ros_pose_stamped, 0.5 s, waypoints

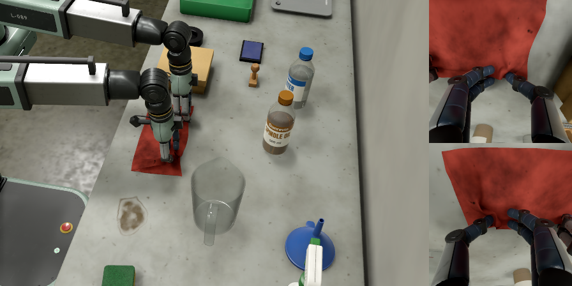R 636 -41 19, 12 8 -99, -8 99 7, 23, tips 0 -20 145, 12 19 147, -12 19 147. L 648 106 19, 12 -8 -99, 2 100 -8, 18, tips 0 17 145, 12 -18 147, -12 -18 147. Camera 824 -842 991, -6 66 -75, 99 16 6
right_pose: {position: {x: 0.6364, y: -0.0408, z: 0.0188}, orientation: {x: -0.040, y: 0.997, z: 0.037, w: 0.063}}
right_gripper: {position: 0.0228}
right_thumb: {thumb_x: 0.0000, thumb_y: -0.0205, thumb_z: 0.1449}
right_index: {index_x: 0.0115, index_y: 0.0194, index_z: 0.1465}
right_middle: {middle_x: -0.0115, middle_y: 0.0194, middle_z: 0.1467}
left_pose: {position: {x: 0.6481, y: 0.1058, z: 0.0188}, orientation: {x: 0.008, y: 0.997, z: -0.042, w: 0.060}}
left_gripper: {position: 0.0180}
left_thumb: {thumb_x: 0.0000, thumb_y: 0.0173, thumb_z: 0.1446}
left_index: {index_x: 0.0115, index_y: -0.0178, index_z: 0.1467}
left_middle: {middle_x: -0.0115, middle_y: -0.0178, middle_z: 0.1466}

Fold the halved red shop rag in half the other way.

right_pose: {position: {x: 0.6393, y: -0.0482, z: 0.0173}, orientation: {x: -0.086, y: 0.994, z: 0.030, w: 0.064}}
right_gripper: {position: 0.0483}
right_thumb: {thumb_x: 0.0000, thumb_y: -0.0375, thumb_z: 0.1451}
right_index: {index_x: 0.0115, index_y: 0.0288, index_z: 0.1466}
right_middle: {middle_x: -0.0115, middle_y: 0.0286, middle_z: 0.1467}
left_pose: {position: {x: 0.6494, y: 0.1114, z: 0.0173}, orientation: {x: 0.024, y: 0.997, z: -0.034, w: 0.060}}
left_gripper: {position: 0.0395}
left_thumb: {thumb_x: 0.0000, thumb_y: 0.0329, thumb_z: 0.1458}
left_index: {index_x: 0.0115, index_y: -0.0244, index_z: 0.1467}
left_middle: {middle_x: -0.0115, middle_y: -0.0244, middle_z: 0.1466}
